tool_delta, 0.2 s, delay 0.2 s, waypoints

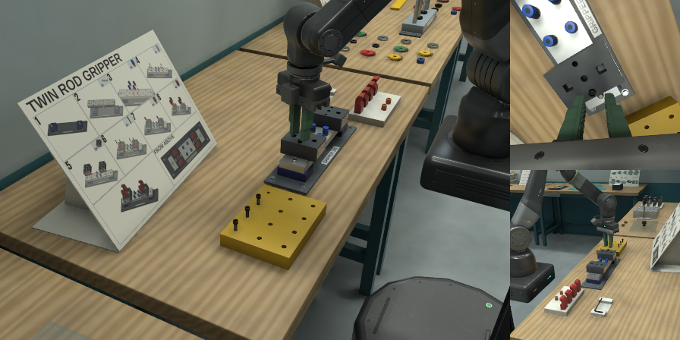R 101 507 958, 0 100 0, 62 0 -79, 22. Base. Camera 616, 1 53 85, 100 -1 0

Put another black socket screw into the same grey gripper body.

R457517497500500409500 B500501500
